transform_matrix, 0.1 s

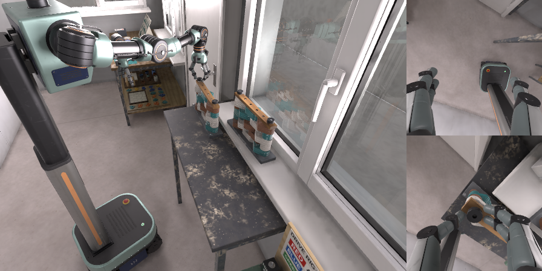R 678 -77 204, 0 0 -100, 35 -94 0, 33, tips 0 -26 146, 12 25 147, -12 25 147. L 424 327 123, 0 0 -100, 0 -100 0, 126, tips 0 75 145, 12 -74 147, -12 -74 147. Base. Camera -112 -1030 782, 51 59 -62, 76 -65 0
right matrix: 0.937 0.349 -0.003 0.678 0.349 -0.937 -0.003 -0.077 -0.004 0.002 -1.000 0.204; gripper: 0.033; thumb: 0.000 -0.026 0.146; index: 0.012 0.025 0.147; middle: -0.012 0.025 0.147
left matrix: 1.000 0.000 0.000 0.424 0.000 -1.000 -0.001 0.327 0.000 0.001 -1.000 0.123; gripper: 0.126; thumb: 0.000 0.075 0.145; index: 0.012 -0.074 0.147; middle: -0.012 -0.074 0.147
base: 0.000 0.000 0.000

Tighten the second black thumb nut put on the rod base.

right matrix: 0.683 0.731 -0.001 0.677 0.731 -0.683 -0.001 -0.077 -0.001 0.000 -1.000 0.204; gripper: 0.034
